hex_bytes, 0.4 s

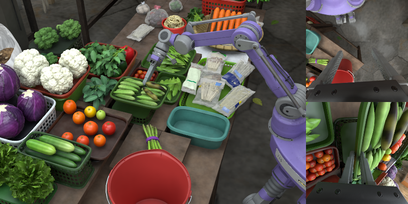R -59 1050 1308, -46 71 -53, -26 -68 -69, 14. L 467 677 670, 0 100 0, 41 0 -91, 80. Camera 1179, -1 67 74, 100 2 0

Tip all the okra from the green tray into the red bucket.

8308667E7800800800E46800800800800800800000
